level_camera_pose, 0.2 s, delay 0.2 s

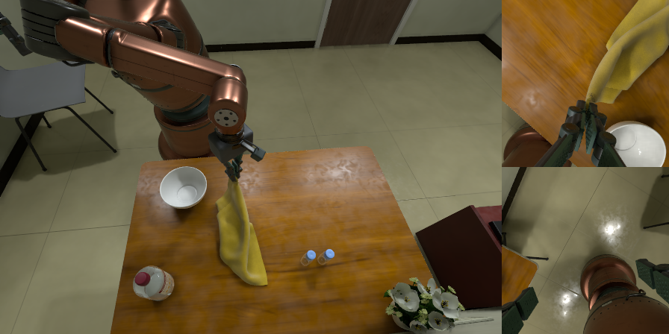R -614 348 608, 0 100 0, -77 0 63, 138. L -41 593 360, 0 100 0, -79 0 -61, 3. Camera 739, 1 84 54, 100 -1 0
R346587402500600500423500563138 L490648340500600500421500439003

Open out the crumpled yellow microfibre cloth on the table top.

L487662354500600500438500422000
